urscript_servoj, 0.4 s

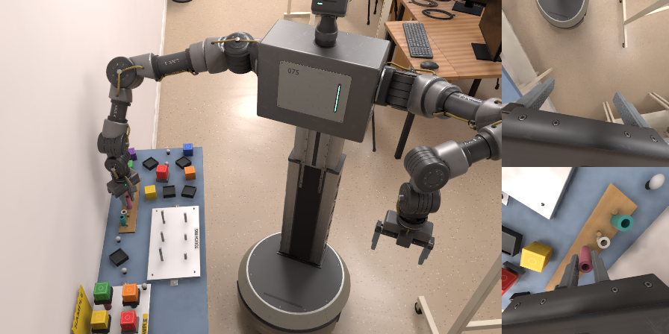R joints 69 68 -124 81 -37 0 -148, 360 -594 49, 0 0 -100, 96 -28 0, 23. L joints 121 48 -125 117 -71 13 155, 465 351 371, 0 0 -100, 0 100 0, 110. Torso joints 929. Base. Camera 1271 253 1359, -67 -26 -70, -38 93 2
servoj([1.2126, 1.1860, -2.1591, 1.4104, -0.6469, -0.0052, -2.5891]) # right
rq_move(201) # right
servoj([2.1180, 0.8320, -2.1856, 2.0427, -1.2376, 0.2332, 2.7085]) # left
rq_move(0) # left
set_torso([0.929])
set_base([0.000, 0.000, 0.0000])

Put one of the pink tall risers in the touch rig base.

servoj([1.2371, 1.2029, -2.1556, 1.4341, -0.6723, -0.0125, -2.5907]) # right
rq_move(255) # right
set_base([0.000, 0.000, 0.0002])
